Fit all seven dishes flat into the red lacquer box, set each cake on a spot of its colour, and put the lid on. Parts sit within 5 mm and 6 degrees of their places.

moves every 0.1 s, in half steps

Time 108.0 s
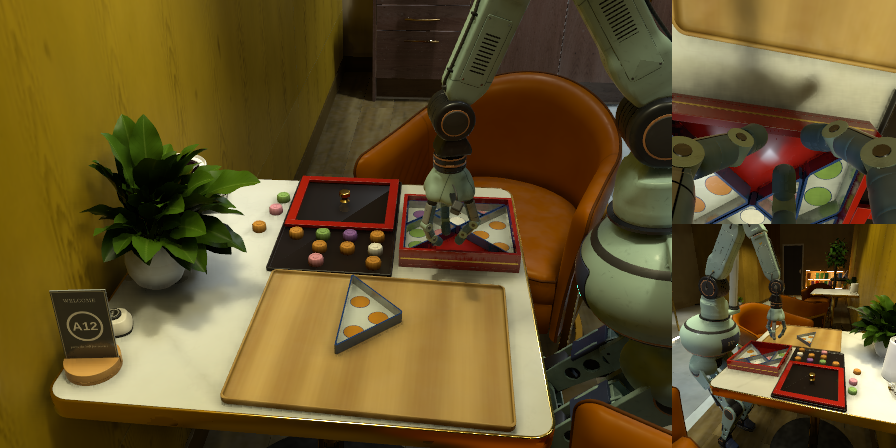C530 R552678541504600504412501547028t500478646i519511646m481511646e587537537

R483500481500534502500
R483500483500532502500
R483500483500532502500
R481500482500532502500
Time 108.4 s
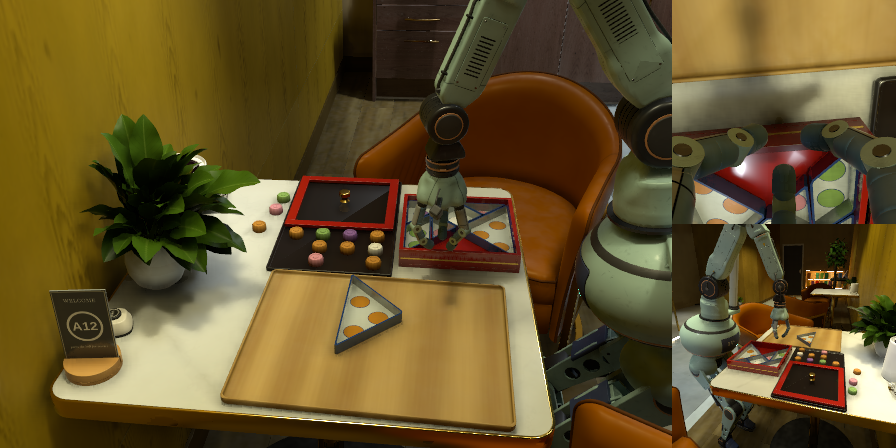C530 R547678536503600504429500570028t500478646i519511646m481511646e586538535

R481500482500532502500
R481500480500534502500
R483500481502534502500
R485500481502532502500
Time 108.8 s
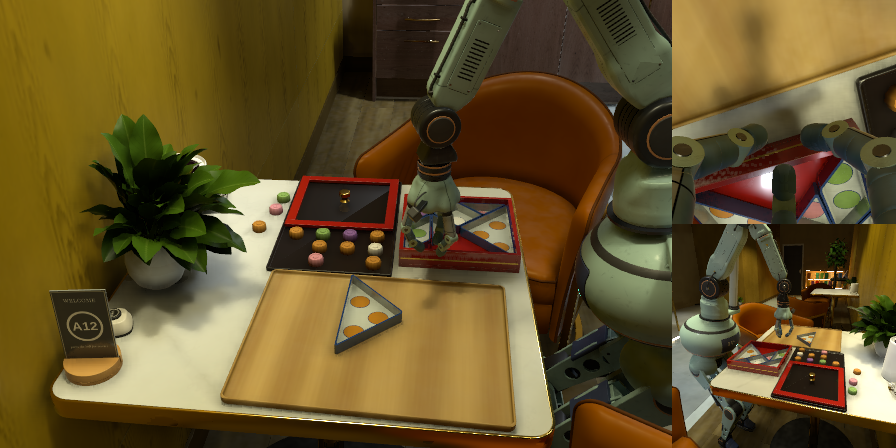C530 R543678532503600504449498586028t500478646i519511646m481511646e584539533

R483498481500532502500
R481498482500532502500
R481500480500534502500
R481500480500534502500
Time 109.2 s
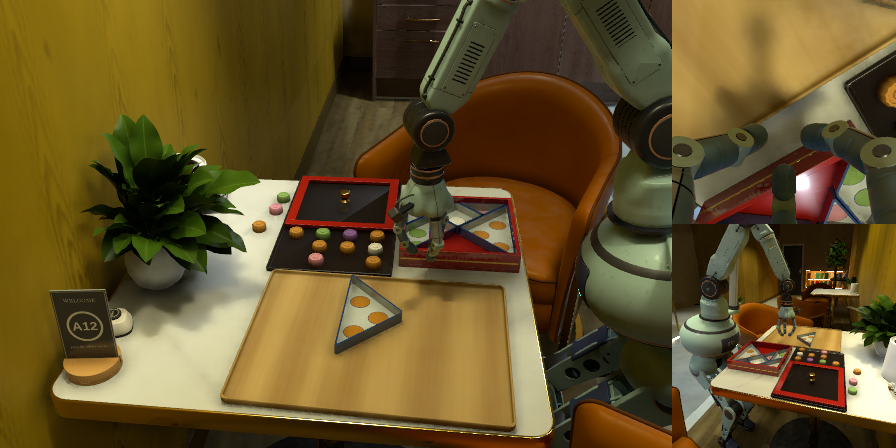C530 R539678528502600503472498596028t500478646i519511646m481511646e582540532

R483500481500532502500
R483500483500532502500
R481500482500534502500
R481502482500534502500
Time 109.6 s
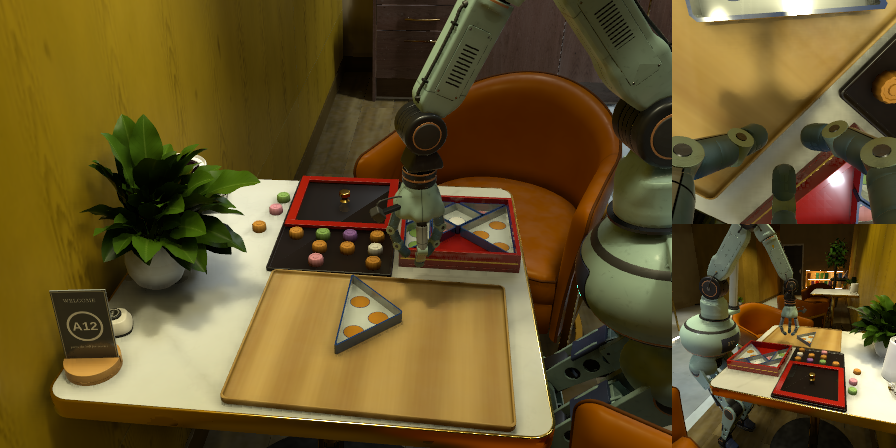C530 R536678524502600503497497600028t500478646i519511646m481511646e581542530

R483500481500532502500
R483498481500532502500
R481500480500532500500
R481502480500534500500
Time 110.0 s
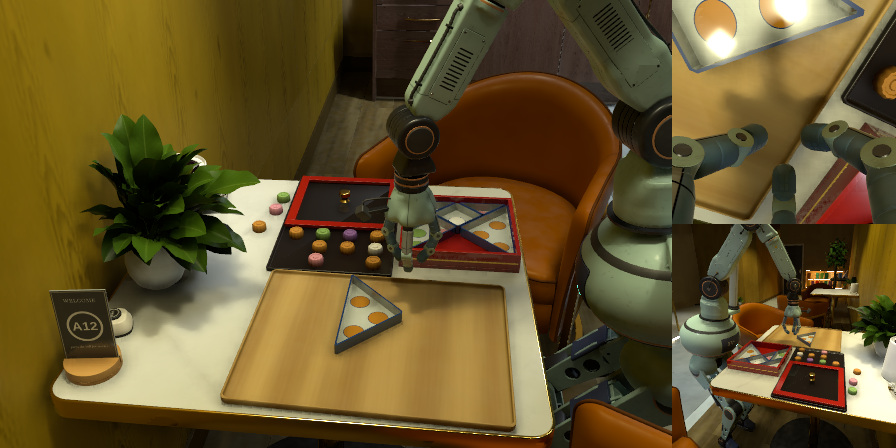C530 R532678520502600502522497598028t500478646i519511646m481511646e579543528

R483502483500534502500
R483500483500532502500
R483500483500532502500
R481500482500534502500
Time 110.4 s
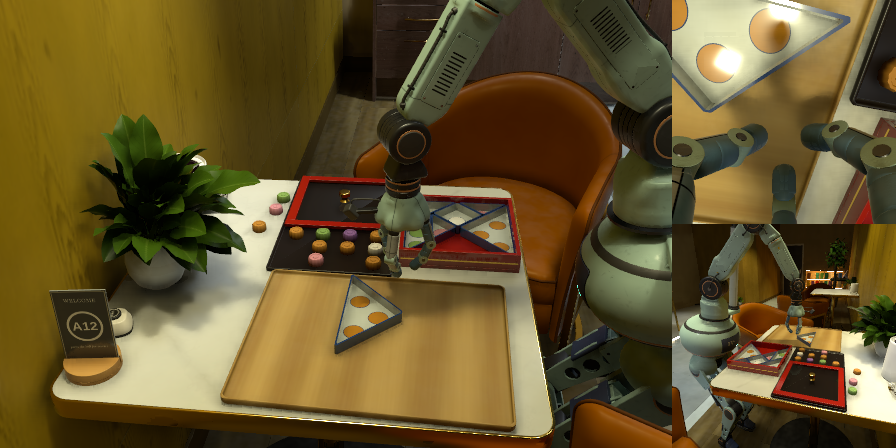C530 R528678517502600502543498590028t500478646i519511646m481511646e577545527

R481500480500534502500
R483500481498532502500
R483500481498532500500
R485502481500532500500
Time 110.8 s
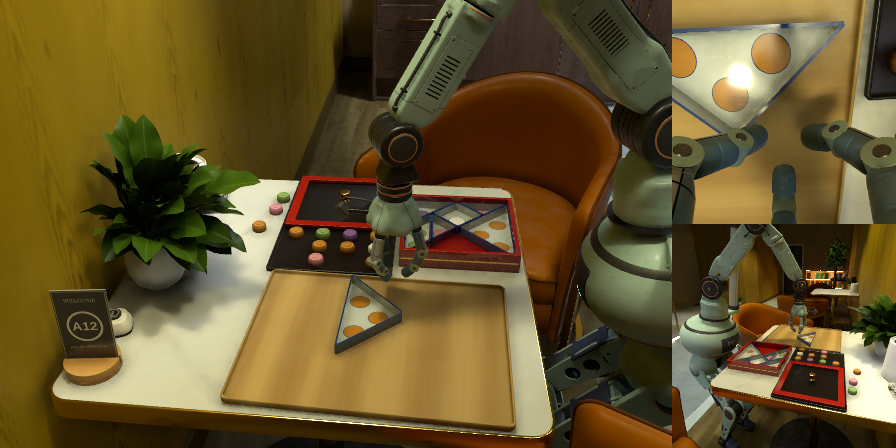C530 R524678512501600501567499575028t500478646i519511646m481511646e575546525

R487506483500528502500
R488510488500522502500
R491516494500514500500
R496520497500506500500
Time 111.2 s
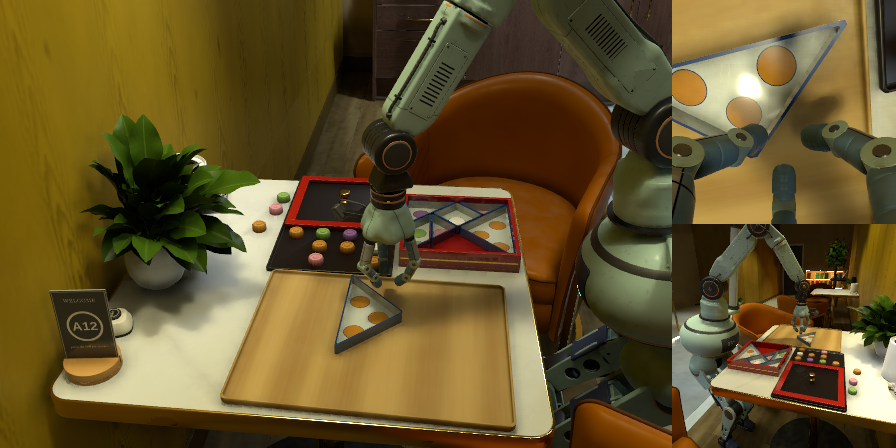C530 R521680509501600501578499562028t500478646i519511646m481511646e572549523

R500514500
hold
hold
hold
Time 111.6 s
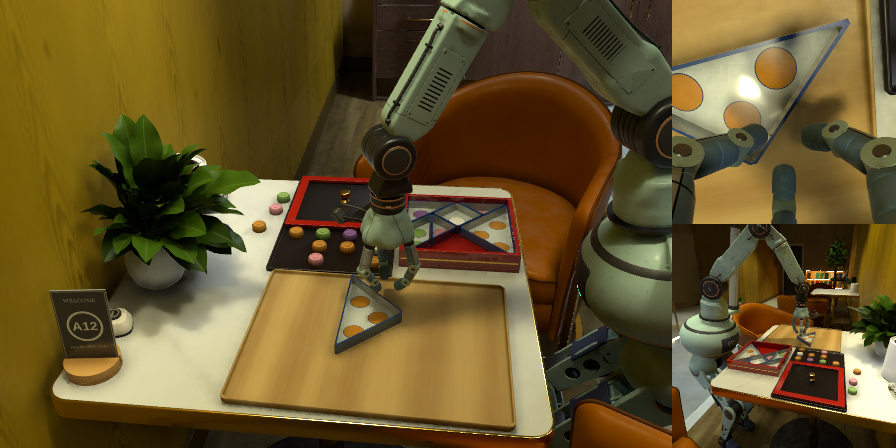C530 R521682509501600501579499562028t500478646i519511646m481511646e571550523

R500510498
R500522498
R500534500500502500500
R498540500
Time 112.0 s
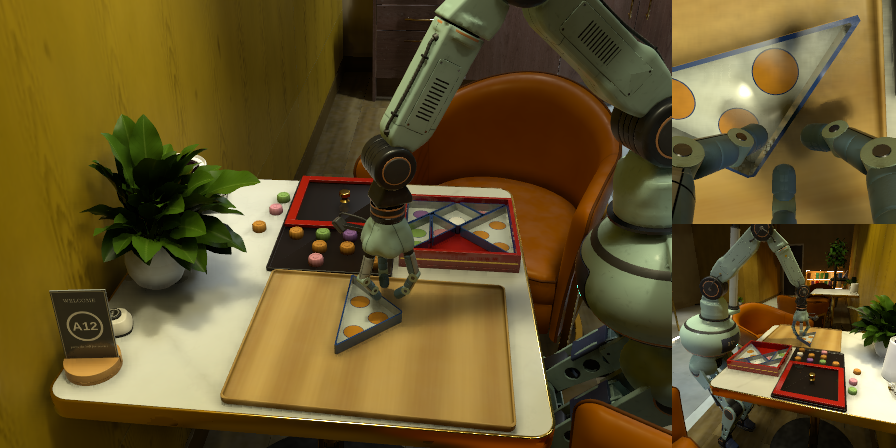C530 R522686509501600501579499561028t500478646i519511646m481511646e569552523

R498534500
R500526500
hold
R500504500
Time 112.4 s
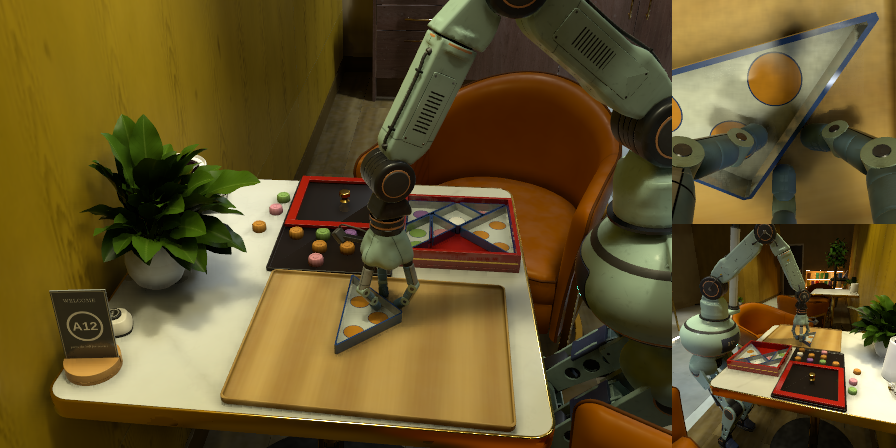C530 R521692509501600501579499561028t500478646i519511646m481511646e566556522

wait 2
Rt500505500i496498500m504498500
hold
Rt500505500i496498500m504498500
Rt500505500i496498500m504498500
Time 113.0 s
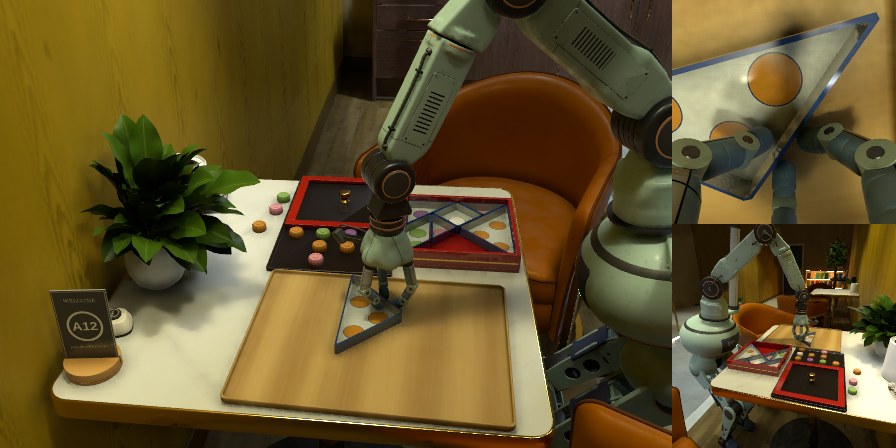C530 R521692509501600501579499561020t500482646i516510646m484509646e565556522

Rt500505500i496498500m504498500
Rt500505500i496498500m504497500
Rt500505500i496497500m504497500
Rt500505500i496497500m504497500
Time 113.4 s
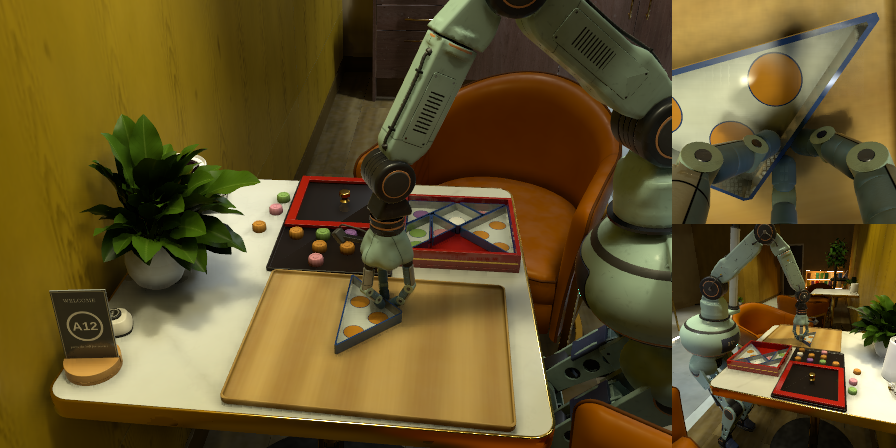C530 R521692509501600501579499561009t500489647i511507647m489506647e565556522

Rt500499500i496497500m504497500
Ri495497500m500500499
Rt500499499i495497499
R500500500t500502499m501499499
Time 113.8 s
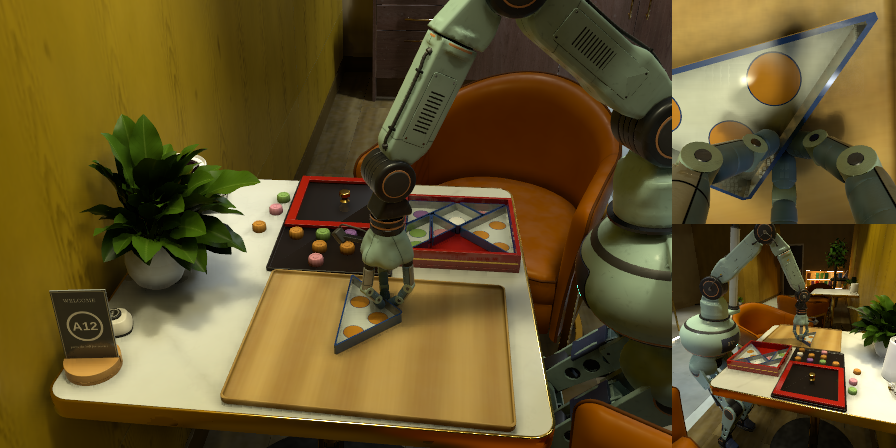C530 R521692509501600501579499561006t500488647i508505647m490506646e565556522

Rt500510496i489493493m512493494
Rt500518490i480488484m522487485
Rt500524485i474484476m527484478
R500498500t500522486i474484478
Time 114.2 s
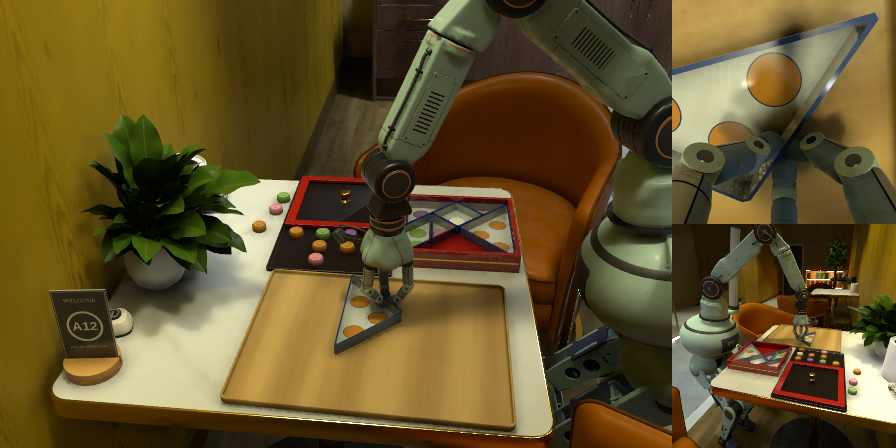C530 R521692509501600501579499561000t500490646i505504646m494504645e565556522

R500492502i475485478
R500486502
R502478502
R502472500
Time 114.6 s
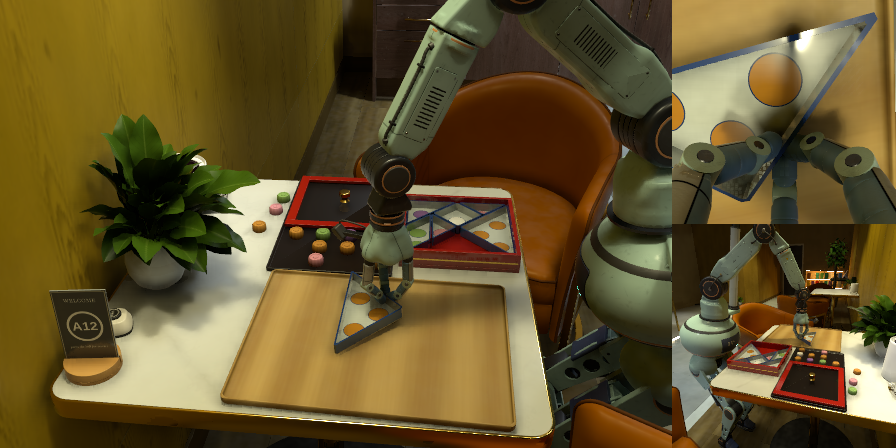C530 R521689509501600501579499561000t500490646i505504646m495504645e567554522

R502474500
R502480502
R500490502
hold
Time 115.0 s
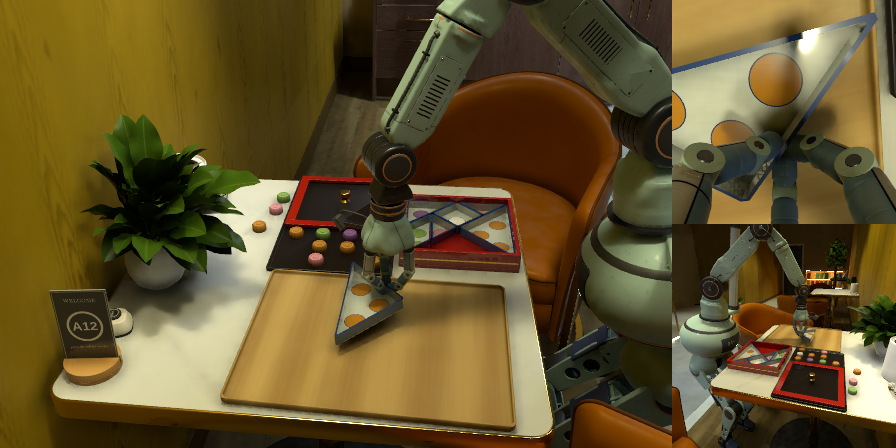C530 R522685510501600501579499561000t500490646i505504646m495504645e570551523

hold
hold
R500488498498500502500
R502476500
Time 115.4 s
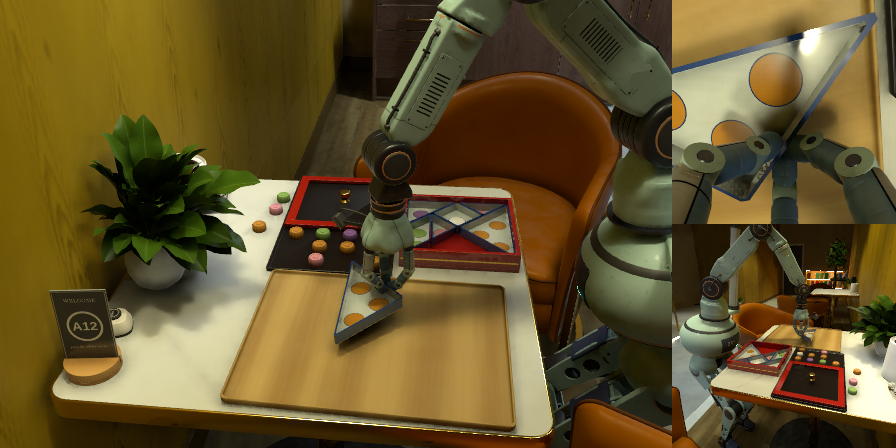C530 R522684509500600500579500561000t500490646i505504646m495504645e570551523

R503468507498496500500
R506466513498490498500
R510472522498482500500
R517484529498474500500
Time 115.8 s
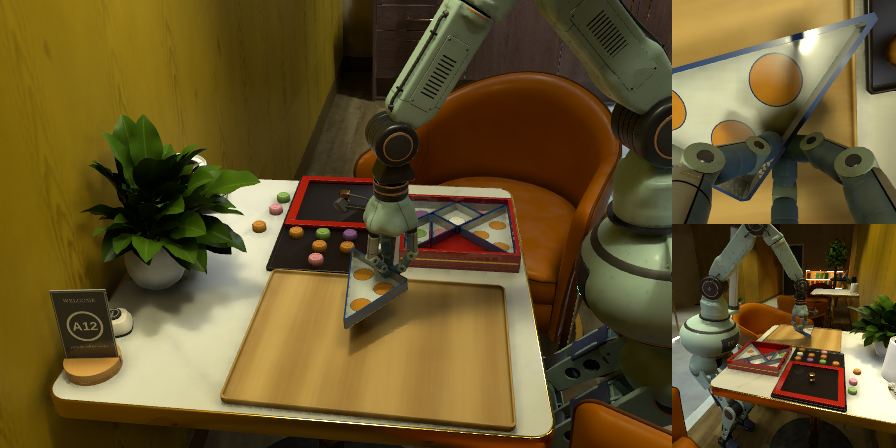C530 R523677513501600499573500569000t500490646i505504646m495504645e574547525

R521492532498470500500
R520498534498470500500
R520500534500470500500
R520498536500470500500
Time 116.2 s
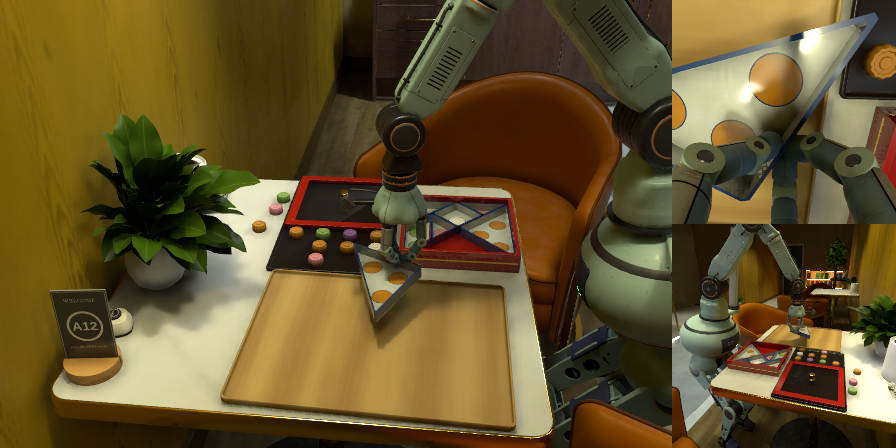C530 R527677519501600499557500582000t500490646i505504646m495504645e577544529

R518498536498470500500
R516498535498470500500
R518500536498470500500
R518500536498470500500
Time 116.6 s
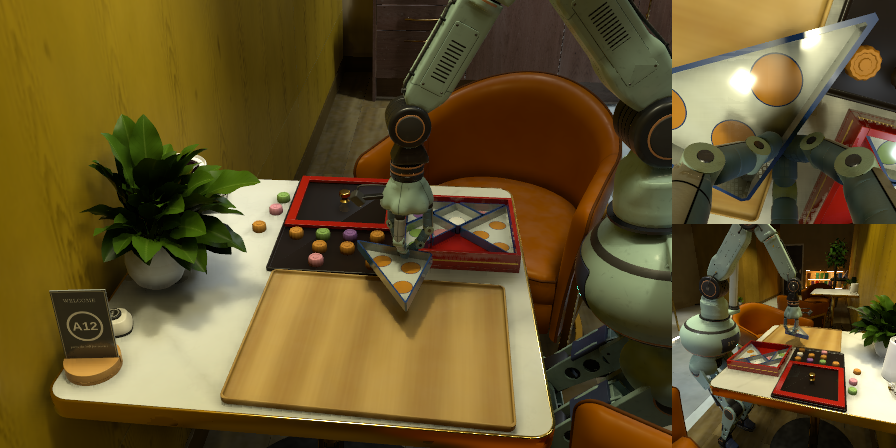C530 R532677528502600498535502594000t500490646i505504646m495504645e579543533

R518498536498470500500
R520498534498470500500
R520498534498470502500
R520498534498470502500
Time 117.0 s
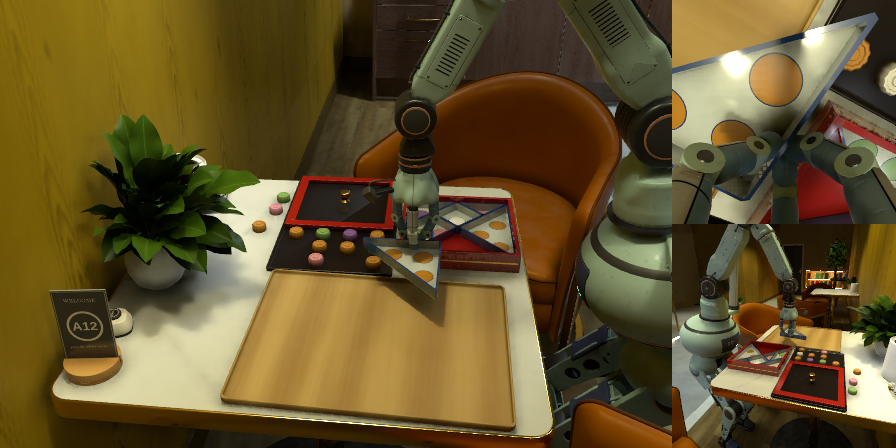C530 R536677536502600496512503599000t500490646i505504646m495504645e581541536

R518498534498470500500
R518498534498470500500
R518500534498470500500
R518500534498470500500
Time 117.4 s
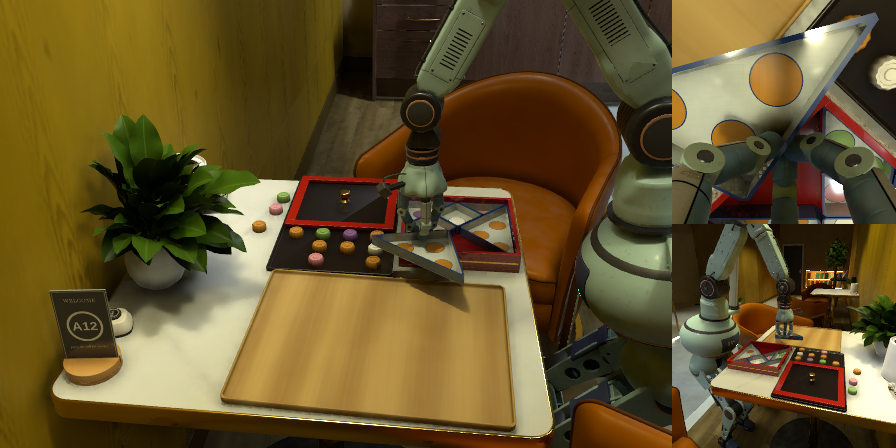C530 R540677543503600496489505599000t500490646i505504646m495504645e583540539

R518500534498470500500
R518500534498470502500
R518500536498470502500
R518500536498470500500
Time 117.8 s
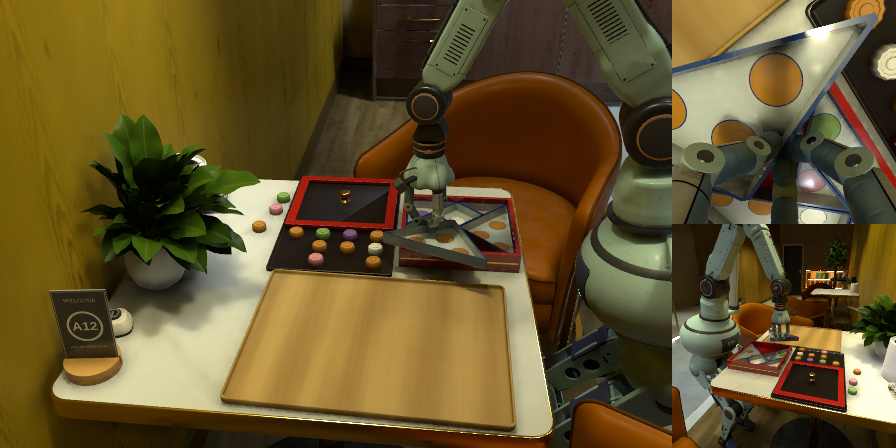C530 R544677551503600495467506594000t500490646i505504646m495504645e585540543

R520500536498470500500
R520500536498470502500
R518500536498470502500
R518502534498472500500
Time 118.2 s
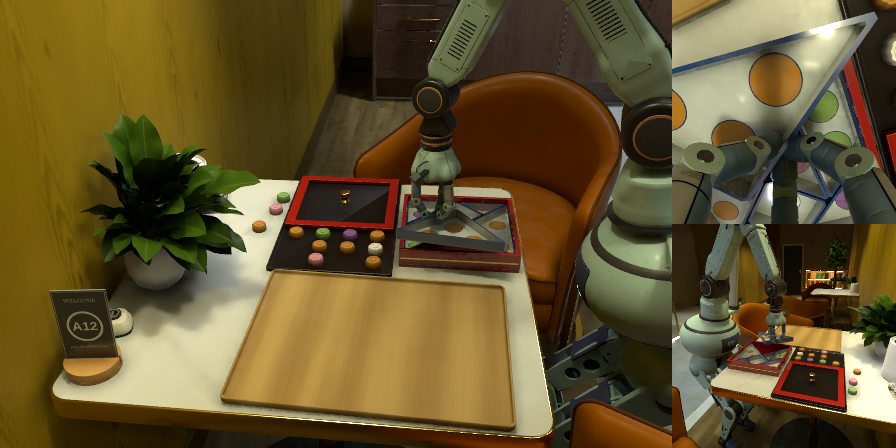C530 R548677558504600494446507584000t500490646i505504646m495504645e586539546

R516510527498476500500
R513516520498480500500
R506520511498488500500
R501520504
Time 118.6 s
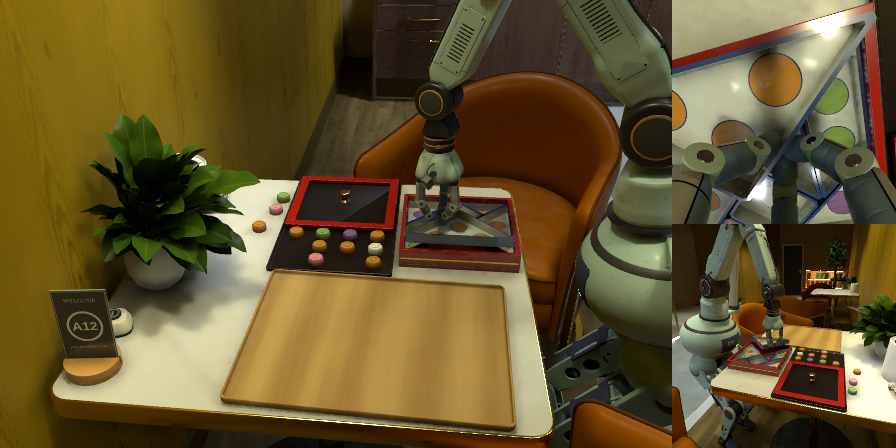C530 R550681562504600493437508577000t500490646i505504646m495504645e585541549

R500512500
R500504500
hold
hold
